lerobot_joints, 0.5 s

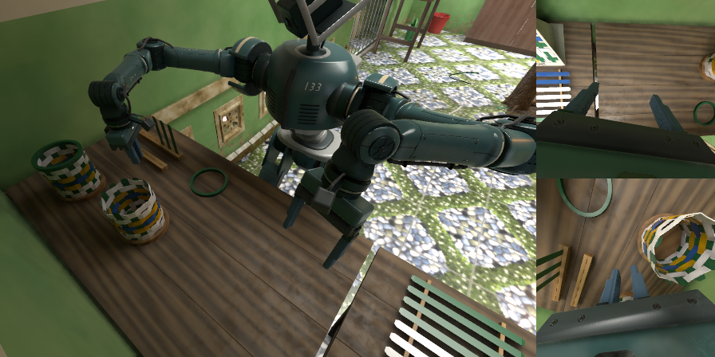R joints 100 58 -94 95 -84 94 -90, 481 -316 195, 1 0 -100, 79 61 0, 19. L joints 128 59 -107 106 -79 81 31, 487 269 324, 38 -10 -92, -25 -97 0, 90. Torso joints 353. Base. Camera 718 337 732, -56 -39 -74, -59 81 2
{"right_j1.pos": 100.3, "right_j2.pos": 57.9, "right_j3.pos": -94.0, "right_j4.pos": 95.0, "right_j5.pos": -84.4, "right_j6.pos": 94.0, "right_j7.pos": -90.3, "right_grip.pos": 17, "left_j1.pos": 128.1, "left_j2.pos": 59.4, "left_j3.pos": -106.7, "left_j4.pos": 105.8, "left_j5.pos": -79.2, "left_j6.pos": 81.0, "left_j7.pos": 31.3, "left_grip.pos": 81, "t1.pos": 353.0, "forward.pos": 0.0, "left.pos": 0.0, "turn_left.pos": 0.0}

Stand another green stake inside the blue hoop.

{"right_j1.pos": 101.7, "right_j2.pos": 82.8, "right_j3.pos": -92.1, "right_j4.pos": 109.8, "right_j5.pos": -85.6, "right_j6.pos": 98.6, "right_j7.pos": -80.0, "right_grip.pos": 21, "left_j1.pos": 128.2, "left_j2.pos": 59.4, "left_j3.pos": -106.7, "left_j4.pos": 105.8, "left_j5.pos": -79.3, "left_j6.pos": 81.0, "left_j7.pos": 31.3, "left_grip.pos": 81, "t1.pos": 353.0, "forward.pos": -0.1, "left.pos": 0.0, "turn_left.pos": 0.0}
